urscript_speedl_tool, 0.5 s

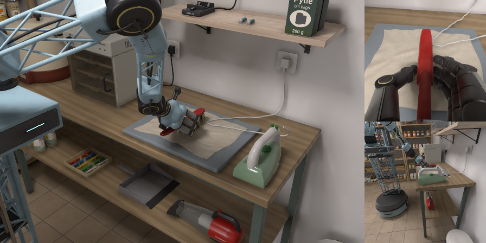R 12 708 1206, 44 68 59, 81 0 -59, 32, tips 0 -29 175, 30 27 178, 0 26 178, -30 26 178. Camera 1631, 0 50 87, 100 0 0

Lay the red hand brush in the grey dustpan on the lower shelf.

speedl(in_tool([0.000, 0.000, 0.000, 0.00, 0.00, 0.00]), a=5)
rq_move(207)
set_thumb([0.000, -0.004, 0.000])
set_index([0.000, 0.006, 0.000])
set_middle([0.000, -0.001, 0.000])
set_ring([0.000, -0.012, 0.000])
